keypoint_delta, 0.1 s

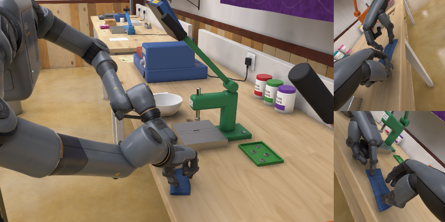R 40 494 732, 17 97 17, 66 -24 71, 29, tips 17 24 123, 26 69 124, 6 69 124, -13 40 66. L -12 520 847, 8 99 -10, -63 13 76, 0, tips 35 -77 94, 30 -110 121, 6 -40 65, -13 -37 60. Camera 524, 0 38 93, 100 0 0

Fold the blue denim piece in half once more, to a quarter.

R500501492496501499489499516t500500500i500500500m500500500r500500499 L501504498498500505498501505t500500501i500505502m500500500r500500500
